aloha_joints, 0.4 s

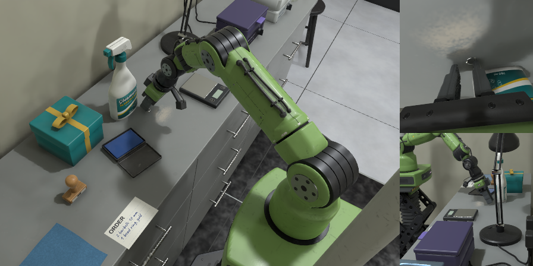R joints 20 68 -13 73 -22 15 -11, 574 -199 21, 42 -1 -91, 1 100 0, 25. Torso joints 280. Camera 78 499 855, 26 -61 -75, -86 -50 11
[0.340, 1.181, -0.227, 1.268, -0.376, 0.257, -0.192, 0.27, 0.280]

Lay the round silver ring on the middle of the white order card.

[0.340, 1.181, -0.227, 1.269, -0.376, 0.257, -0.192, 0.11, 0.280]
